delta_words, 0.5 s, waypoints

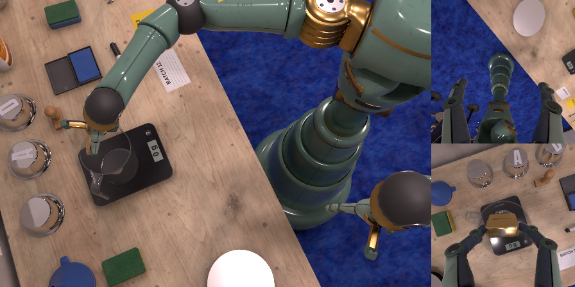R -272 819 281, -40 91 -6, -15 0 99, 36, tips 0 -25 96, 0 22 97. L 224 645 88, 0 100 0, -93 0 36, 83, tips 0 50 96, 0 -49 97. Camera 1050, -1 95 32, 100 1 0

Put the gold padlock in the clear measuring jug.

R left 11 down 96 near 3 tipaway 0 close 15t500506499i500492498 L right 0 tipaway 0
